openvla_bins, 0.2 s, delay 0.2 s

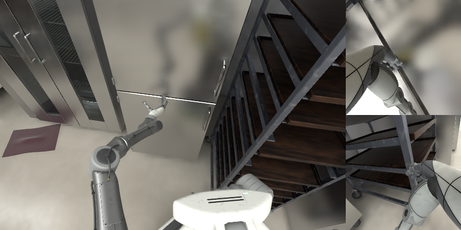R 216 557 1276, -2 -15 99, 100 -2 1, 104, tips 7 -23 126, 25 126 126, 7 126 127, -11 127 122. L -120 -86 1118, -37 -73 58, -93 25 -27, 104, tips 9 10 133, 24 -110 136, 7 -111 135, -11 -113 131. Camera 1744, 5 -64 -77

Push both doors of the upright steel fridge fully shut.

128 128 128 128 128 128 255 128 128 128 128 128 128 128 128 128 128 128 128 128 147 111 128 128 128 255 128 128 128 128 128 128 128 128 128 128 128 128
